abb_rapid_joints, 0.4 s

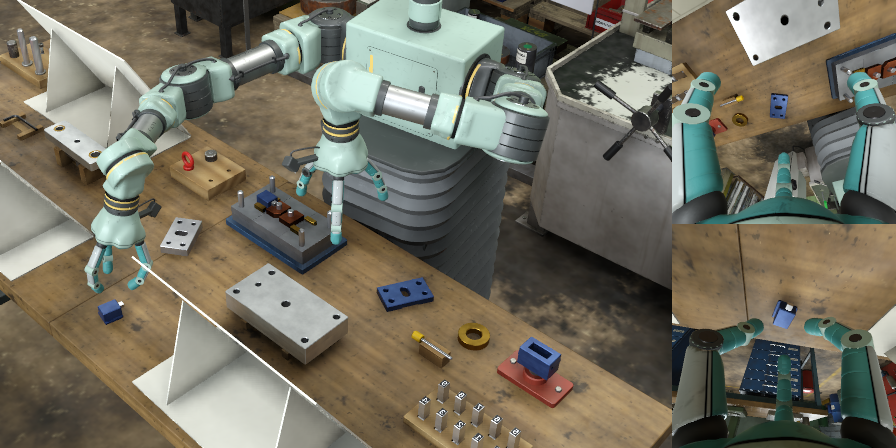R joints 90 19 -84 46 -136 101 115, 719 -225 85, 24 -7 -97, 48 88 5, 54, tips 0 -35 146, 30 18 147, -30 18 147. L joints 115 27 -90 94 -110 123 -63, 478 110 250, 0 0 -100, 0 -100 0, 142, tips 0 82 147, 71 -41 147, -71 -41 147. Torso joints 328. Camera 1532 830 1243, -64 -44 -63, -57 82 1
T_ROB_R: MoveAbsJ [90.3,18.8,-83.8,45.9,-135.8,101.3,114.8], vmax, fine, tool0;
T_ROB_R: g_MoveTo 53.6;
T_ROB_R: Set_thumb [0.0,-34.8,146.5];
T_ROB_R: Set_index [30.1,17.6,147.0];
T_ROB_R: Set_middle [-29.8,17.7,147.0];
T_ROB_L: MoveAbsJ [114.8,26.9,-90.2,94.2,-109.8,122.9,-63.4], vmax, fine, tool0;
T_ROB_L: g_MoveTo 142.1;
T_ROB_L: Set_thumb [0.0,82.0,146.6];
T_ROB_L: Set_index [71.1,-41.0,146.5];
T_ROB_L: Set_middle [-71.1,-41.0,146.5];
Set_torso [327.5];

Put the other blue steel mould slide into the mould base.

T_ROB_R: MoveAbsJ [87.6,15.3,-81.4,38.3,-138.6,97.5,129.8], vmax, fine, tool0;
T_ROB_R: g_MoveTo 53.8;
T_ROB_R: Set_thumb [0.0,-34.9,146.5];
T_ROB_R: Set_index [30.2,17.7,147.0];
T_ROB_R: Set_middle [-29.9,17.8,147.0];
